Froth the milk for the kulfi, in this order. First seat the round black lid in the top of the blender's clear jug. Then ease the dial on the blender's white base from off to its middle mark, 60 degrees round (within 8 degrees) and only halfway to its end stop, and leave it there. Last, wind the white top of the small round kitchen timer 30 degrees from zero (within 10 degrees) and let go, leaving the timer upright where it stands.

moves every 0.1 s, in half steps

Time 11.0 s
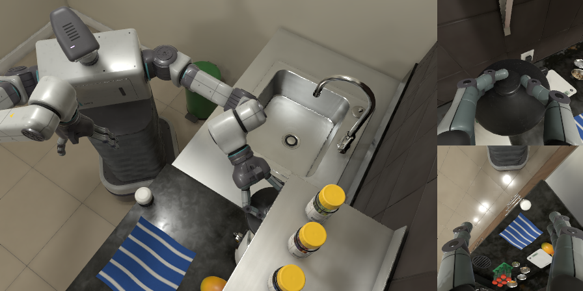C562 R412706358500600499598501520126t500425646i512574647m488574647e329689368 L538695307551547428415517450031t500526645i512489643m488466647e525733417

L506498441e476478471
L504496464e484482479
L500496482e490490488
hold
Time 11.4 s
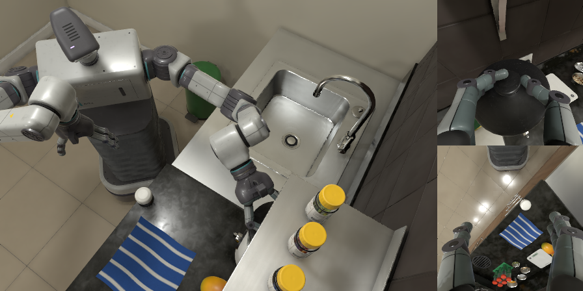C562 R412706358500600499598501520126t500425646i512574647m488574647e329689368 L539696299551547428415517450031t500526645i512489643m488466647e522729413

hold
hold
hold
hold
L498500504
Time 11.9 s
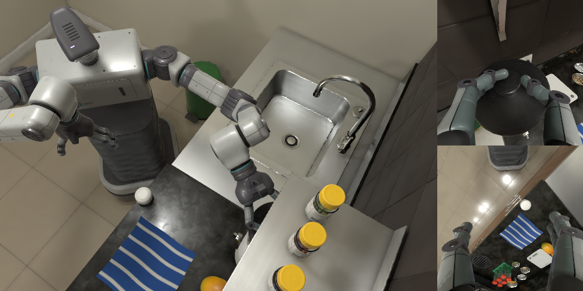C562 R412706358500600499598501520126t500425646i512574647m488574647e329689368 L539695299551546428415517450031t500526645i512489643m488466647e522729413

L498504504
L497506501
L497506501
L496508503
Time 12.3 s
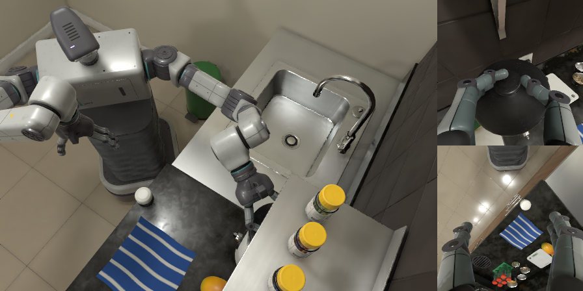C562 R412706358500600499598501520126t500425646i512574647m488574647e329689368 L540698299551546428415517450031t500526645i512489643m488466647e522730414

L496506503
L496506503
L496506503
L496506503
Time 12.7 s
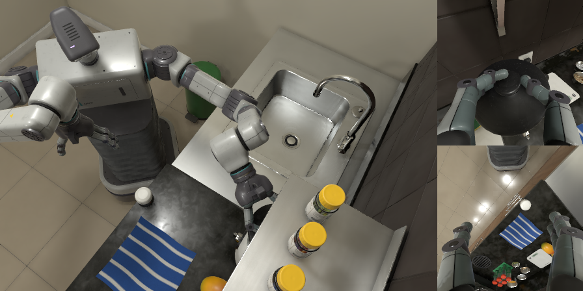C562 R412706358500600499598501520126t500425646i512574647m488574647e329688368 L539700299551546428415517450031t500526645i512489643m488466647e523731415

L497506501
L497506501
L496506503
L496506503
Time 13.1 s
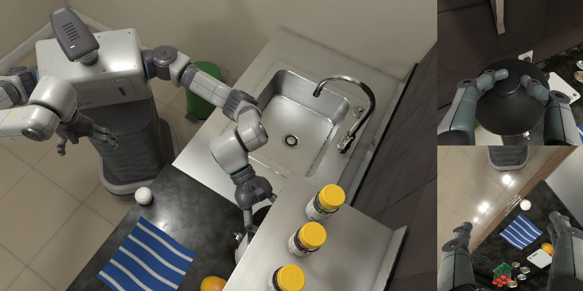C562 R412706358500600499598501520126t500425646i512574647m488574647e329688368 L539702299551546428415517450032t500526645i512489643m488465647e523732415

L498506504
L496496503500500500500
L497496501
hold
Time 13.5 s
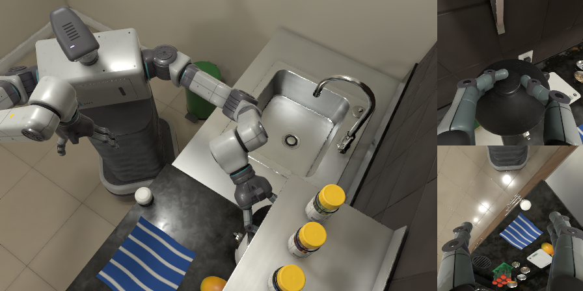C562 R412706358500600500598501520126t500425646i512574647m488574647e329689368 L539702299552546428415518450032t500526645i512489643m488466647e523732415

hold
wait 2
Lt500486496m500526493
L498496504499500502500t500493499m500512498
Lt500501500m500500501
